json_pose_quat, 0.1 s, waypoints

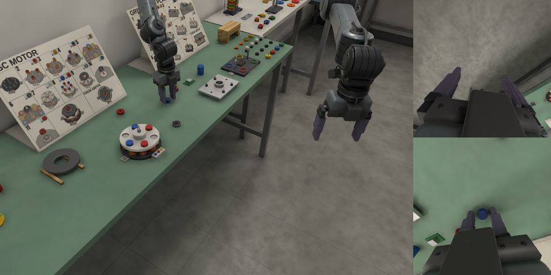R 115 -320 23, 0 0 -100, 63 -78 0, 38. L 570 169 228, 0 0 -100, 0 -100 0, 94. Base. Camera 1244 -185 788, -76 2 -65, 0 100 3
{"right": {"position": [0.115, -0.320, 0.023], "rotation": [0.000, 0.943, 0.334, 0.000], "gripper": 0.038}, "left": {"position": [0.570, 0.169, 0.228], "rotation": [0.000, -1.000, 0.000, 0.000], "gripper": 0.094}, "base": [0.000, 0.000, 0.000]}

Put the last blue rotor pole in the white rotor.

{"right": {"position": [0.114, -0.320, 0.023], "rotation": [0.002, 0.945, 0.327, 0.001], "gripper": 0.019}}
